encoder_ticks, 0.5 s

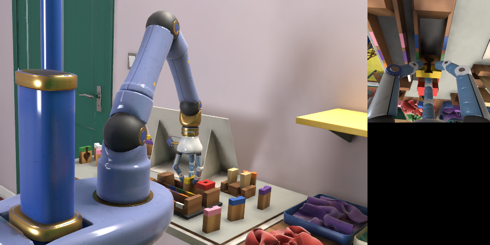R joints -22 30 -5 118 -3 36 47, 435 99 88, -4 -9 -100, 90 -44 1, 29, tips 0 -23 147, 18 13 146, -19 10 151. Torso joints 575. Base. Camera -627 -831 574, 72 66 -20, 68 -73 6
1803,2386,1995,3387,2009,2462,2577,29,0,-23,147,18,13,146,-19,10,151,575,0,0,2048

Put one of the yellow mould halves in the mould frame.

1804,2387,1995,3387,2009,2461,2577,44,0,-31,146,26,16,146,-26,14,150,575,0,0,2048
